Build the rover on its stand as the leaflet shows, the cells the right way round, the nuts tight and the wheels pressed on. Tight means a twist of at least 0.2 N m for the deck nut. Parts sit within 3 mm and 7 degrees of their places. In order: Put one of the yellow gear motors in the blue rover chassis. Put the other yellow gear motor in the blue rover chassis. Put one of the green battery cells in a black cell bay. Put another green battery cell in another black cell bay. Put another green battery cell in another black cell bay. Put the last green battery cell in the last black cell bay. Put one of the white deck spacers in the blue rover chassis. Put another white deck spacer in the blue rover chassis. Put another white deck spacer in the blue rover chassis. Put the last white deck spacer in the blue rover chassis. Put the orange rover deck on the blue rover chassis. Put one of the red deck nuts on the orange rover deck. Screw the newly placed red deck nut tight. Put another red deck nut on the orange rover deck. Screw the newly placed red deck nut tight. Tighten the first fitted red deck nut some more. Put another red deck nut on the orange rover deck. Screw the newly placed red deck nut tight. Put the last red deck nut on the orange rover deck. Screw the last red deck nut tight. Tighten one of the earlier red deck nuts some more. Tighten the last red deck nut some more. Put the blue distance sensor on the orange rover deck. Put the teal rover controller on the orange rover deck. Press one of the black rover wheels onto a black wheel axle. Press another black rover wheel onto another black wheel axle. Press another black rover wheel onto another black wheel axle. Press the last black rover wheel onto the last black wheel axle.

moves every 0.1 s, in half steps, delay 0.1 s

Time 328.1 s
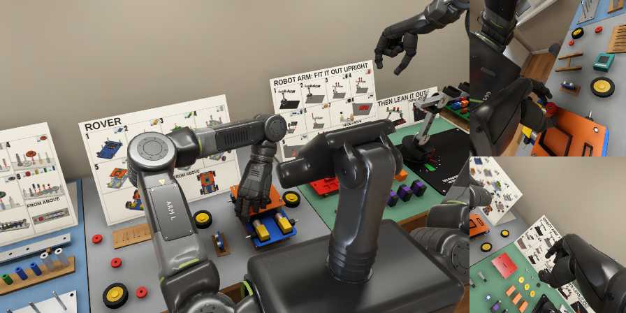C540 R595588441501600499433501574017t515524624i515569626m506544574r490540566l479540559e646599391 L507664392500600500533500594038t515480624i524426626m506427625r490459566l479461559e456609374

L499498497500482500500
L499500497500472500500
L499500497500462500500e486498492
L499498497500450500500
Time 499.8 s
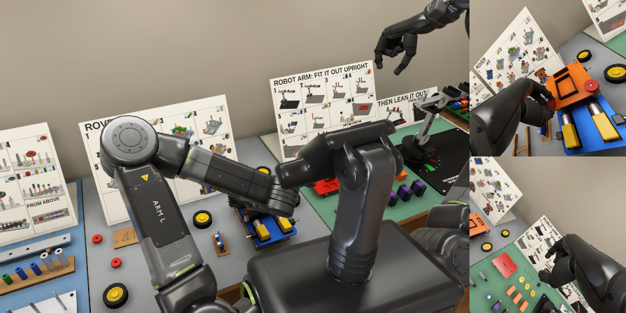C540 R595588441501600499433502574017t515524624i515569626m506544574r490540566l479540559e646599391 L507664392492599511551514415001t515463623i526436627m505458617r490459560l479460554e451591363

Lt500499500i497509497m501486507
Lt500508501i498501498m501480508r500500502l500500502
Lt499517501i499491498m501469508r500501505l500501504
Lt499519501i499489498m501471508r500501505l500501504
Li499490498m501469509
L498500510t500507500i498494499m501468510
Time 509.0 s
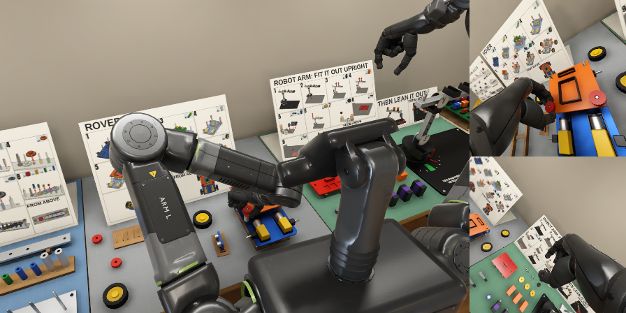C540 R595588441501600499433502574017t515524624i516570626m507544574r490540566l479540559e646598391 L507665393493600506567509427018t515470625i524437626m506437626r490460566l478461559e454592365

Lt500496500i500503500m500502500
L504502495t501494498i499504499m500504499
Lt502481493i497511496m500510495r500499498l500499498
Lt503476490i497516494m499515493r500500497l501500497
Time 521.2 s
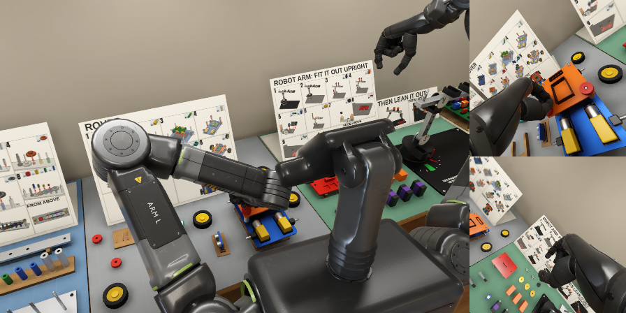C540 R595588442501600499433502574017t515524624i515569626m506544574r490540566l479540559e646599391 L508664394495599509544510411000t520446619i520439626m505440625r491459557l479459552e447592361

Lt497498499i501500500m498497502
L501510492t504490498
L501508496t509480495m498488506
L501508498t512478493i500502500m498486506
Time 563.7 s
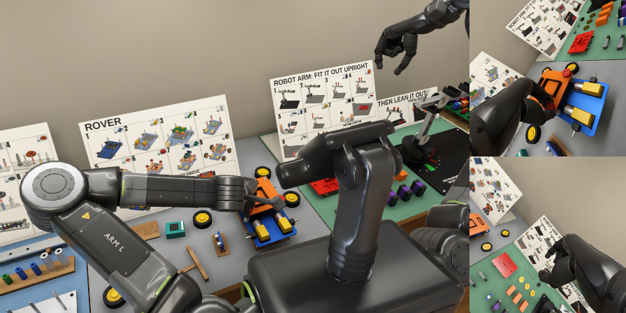C540 R595588441501600499433502574017t515524624i516570626m507544574r490540566l479540559e646599391 L507665393504599511474511404010t516466625i522441626m504441627r491459558l479459552e424601342

L497502497500512500500t498491498i499507498
L497502497500520500500t498489497i499509498m501508496
L499502497500528500500t498490497i499508498m501507497
L499502497500532500500t498491497i499507498
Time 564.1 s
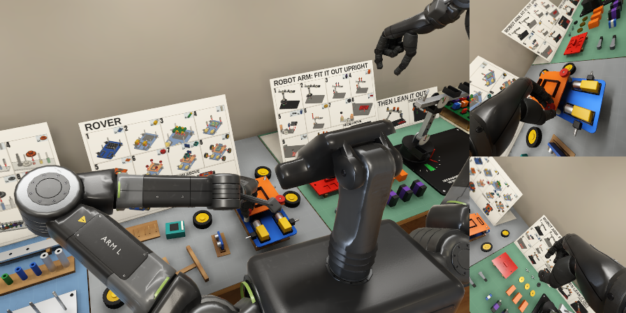C540 R595588441501600499433502574017t515524624i516570626m507544574r490540566l479540559e646599391 L507665393504599510465511407010t516466626i522442627m504442627r491459558l479459552e423602341

L499500497501532498500t498492497i499506497m501506497
L496500499501532498500i499504498e485506477
L494500498498530499500i499505498
L494500498500526500500t498492498
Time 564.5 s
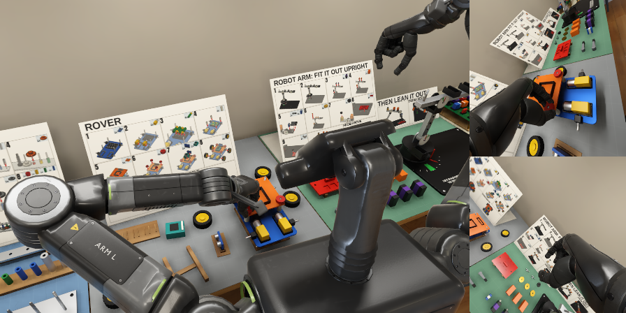C540 R595588441501600499433502574017t515524624i516570626m507544574r490540566l479540559e646599391 L508665393507599509446511417010t516466625i522441626m504441626r491459558l479459552e420604337

L494500498500518500500i498506498m501506498
L494500498500510500500
hold
Lt499492498i499507498
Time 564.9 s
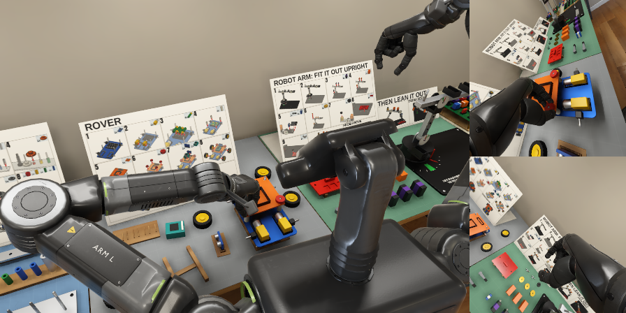C540 R595588441501600499433502574017t515524624i516570626m507544574r490540566l479540559e646599391 L507665393507599508437511423011t515466625i521440626m504441626r491459558l479459552e419604335

Lt499491498i499508498m501507497
hold
Lt499492498i499507498m501506498
Lt499491497i499507498
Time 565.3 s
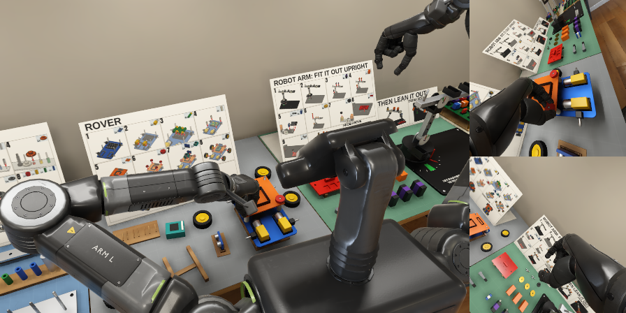C540 R595588441501600499433502574017t515524624i516570626m507544574r490540566l479540559e646599391 L507665393507599508437511423010t516467626i522442626m504441626r491459558l479459552e419604335

Li499508497m501507497
Li499506498m501506497
Lt498490497i499508498m501507497
Li498507498
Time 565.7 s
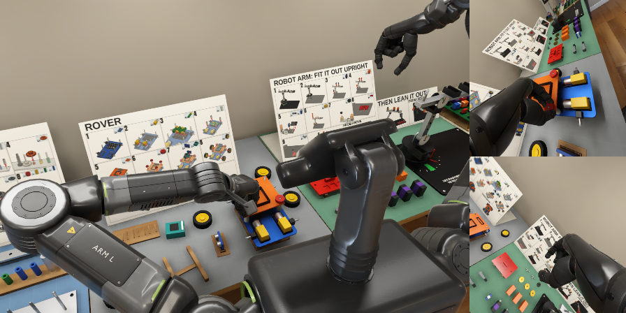C540 R595588441501600499433502574017t515524624i516570626m507544574r490540566l479540559e646599391 L507665393507599508437511423010t516466625i522442626m504441626r491459558l479459552e419604335

hold
hold
Lt498491498i499507497m500506497
Lt499492498
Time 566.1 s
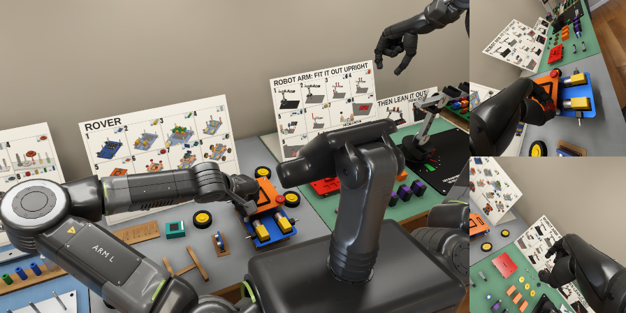C540 R595588441501600499433502574017t515524624i516570626m507544574r490540566l479540559e646599391 L507665393507599508437511423010t516466625i521441627m504441627r491459558l479459552e419604335

hold
Lt499493498i499507498m501505498
Lm502505498
hold
Li499507498
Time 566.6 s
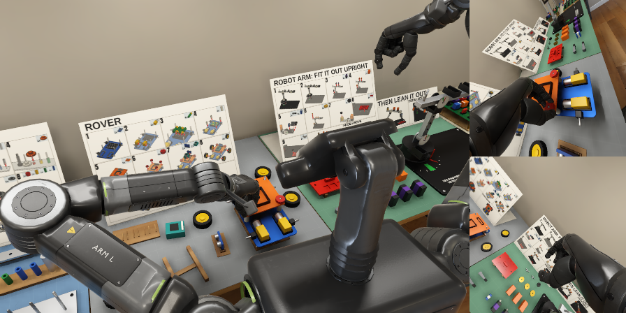C540 R595588441501600499433502574017t515524624i516570626m507544574r490540566l479540559e646599391 L507665393507599508437511423010t516466625i522440626m503441626r491459558l479459552e419604335

hold
hold
hold
hold
Li498508498m501506498
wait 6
Li499507497
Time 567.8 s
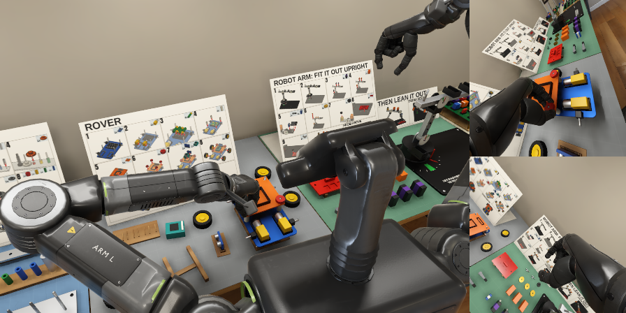C540 R595588441501600499433502574017t515524624i516570626m507544574r490540566l479540559e646599391 L507665393507599508437511423010t516466625i522441627m504441627r491459558l479459552e419604335

hold
hold
hold
Li498506498
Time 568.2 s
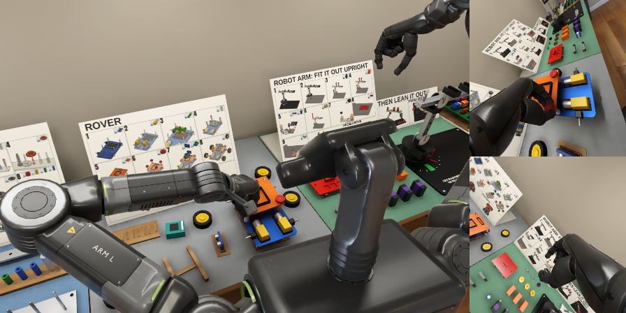C540 R595588441501600499433502574017t515524624i516570626m507544574r490540566l479540559e646599391 L507665393507599508437511423010t516466625i522441626m504441627r491459558l479459552e419604335

hold
Li498506499
Li499507499
L497500497500500500500
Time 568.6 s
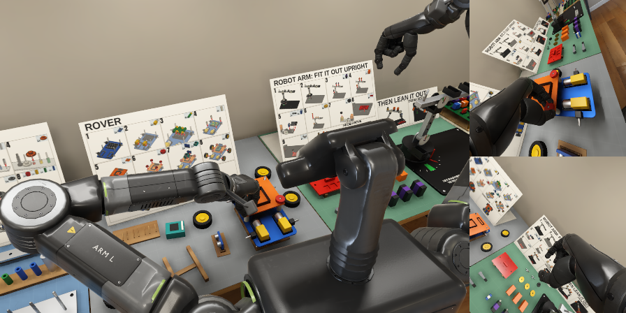C540 R595588441501600499433502574017t515524624i516570626m507544574r490540566l479540559e646599391 L507665393507599508437511423010t515466625i521440627m504441627r491459558l479459552e419604335

hold
Li499507497
Lt500514499i500493500m500494499
Lt500515499i499493500m500493499
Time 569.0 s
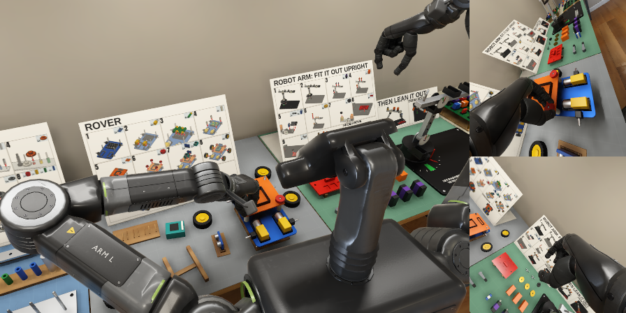C540 R595588441501600499433502574017t515524624i516570626m507544574r490540566l479540559e646599391 L507665393508599508437511423010t515466625i522441626m504440627r491459558l479459552e418604335

Lt501515499i499493500m501493499
Lt500509499i499493499m501495499
L499498497t500502500i500498499m500498500
Lt499499500i500500499m499500500
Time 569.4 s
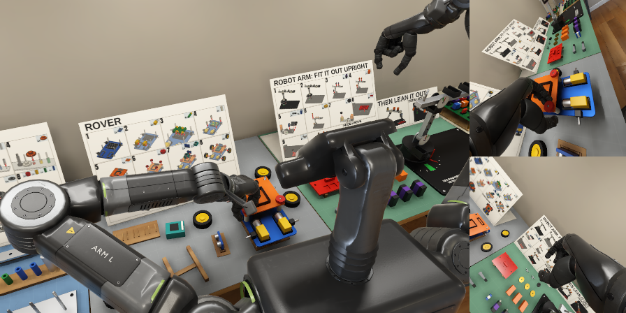C540 R595588441501600499433502574017t515524624i516569626m507544574r490540566l479540559e646599391 L507665392507599508437511423035t516482624i521432626m504432625r491459558l479459552e418604335

Lm500501500
Lt500498501
Lt500499500
Lt500499500
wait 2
L500496500t500494500i503504500m502505500r499501509l500502507
hold
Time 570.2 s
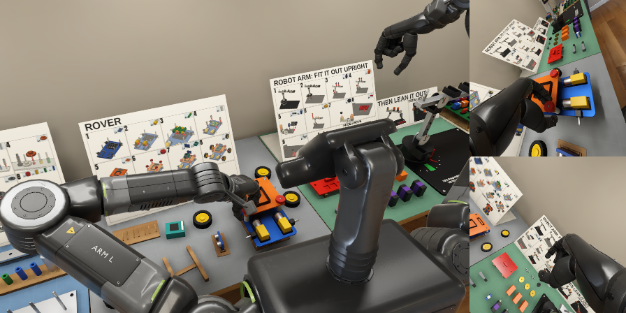C540 R595588441501600499433502574017t515524624i515569626m506544574r490540566l479540559e646599391 L507665393507599508437511423032t515479624i521433625m504433626r491459558l479459552e418604335

L500496500i502505500m502502500
L500498500t500495500m501499499r500499502
L500496500t500496500i499500500
L500496500t500495500i500499500
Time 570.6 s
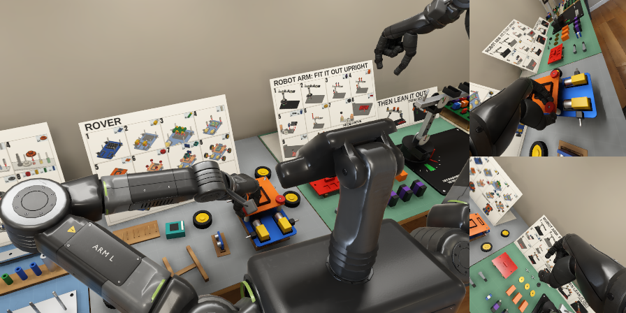C540 R595588441501600499433502574017t515524624i515569626m506544574r490540566l479540559e646599391 L507665393507599508437511423022t515472624i524437626m506434625r490460566l479461559e419604335

Lt500497499i500503499m500502499
Lt500491497i500507498m499506498r500500498l500500498
Lt500489497i499508498r500500497
Ll500500497
L498498499500506500500t501487497m500505499r500500497
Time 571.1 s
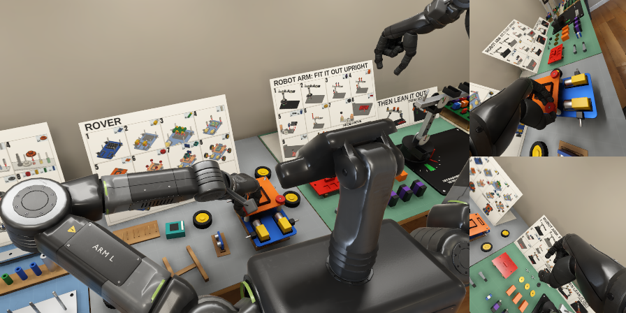C540 R595588441501600499433502574017t515524624i515569626m506544574r490540566l479540559e646599391 L507664393507599508437511423019t516471624i524438625m506436624r490460564l479461558e419604335

L498498499501512498500t501485495i499507498m500506498r500500497l500500498
L500498500501520498500t501482494i499509497l500499498
L501498498500526500500t501480493i498510497m500507497r500500497l500499498
L499496497500530500500t500478493i498510497m500509497l500499498
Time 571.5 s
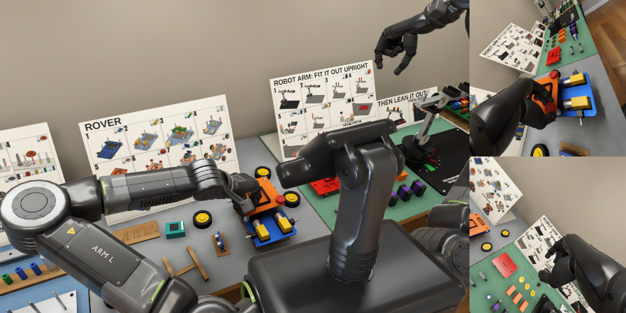C540 R595588441501600499433502574017t515524624i515569626m506544574r490540566l479540559e646599391 L507664393508599507432511428017t516470624i524439625m506437625r490460561l479460555e418605335

L499496497500530500500t500478492i498511496m500509496r500499497l500499498
L499496497501526498500t499478492r500499497l500499498
L501498498501520498500l500499498
L501498498501512498500
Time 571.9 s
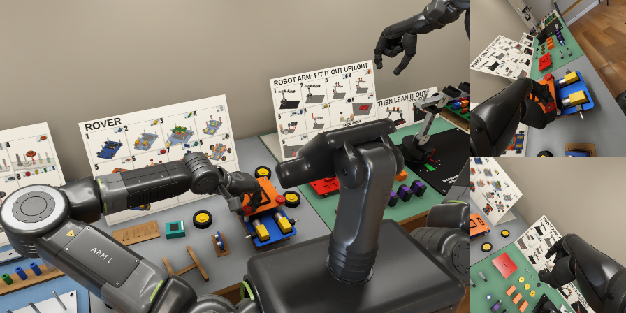C540 R595588441501600499433502574017t515524624i515569626m506544574r490540566l479540559e646599391 L507664393509599506419511442016t518469624i524439625m506438624r490459558l479459553e417608335

Lt498478492m500508497r499499499
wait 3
Lt497479492r500499499
hold
hold
Lt498489497i499506498m500504498
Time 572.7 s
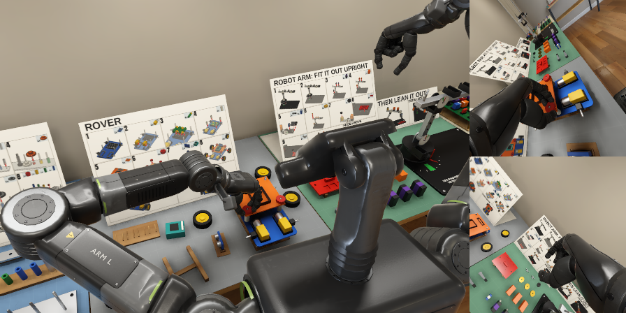C540 R595588441501600499433502574017t515524624i515569626m506544574r490540566l479540559e646599391 L507664393510599505416512446016t517469624i524438625m506438624r490457556l478458551e417610336

L499496497t501500500i500500501m500501500r500501500
Lt501501500i500499500m500499500
L499498497t500501500i500499500m500498500
Lt500502500i500498499m500498500
Lt500502500i500497500m500497500
L499498497499500502500t500504500i500496500m500496500
